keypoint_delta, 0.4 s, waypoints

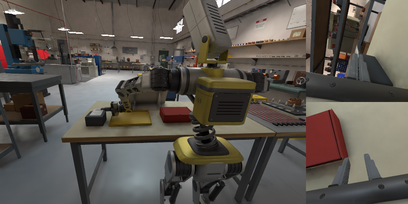R 405 338 937, -4 91 41, 99 0 10, 33. L -386 404 948, -99 7 -8, 7 100 5, 0. Base. Camera 485, 1 32 95, 100 -5 0

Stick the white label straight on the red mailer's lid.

R500499499 L501455491500500507500501499 B500500500
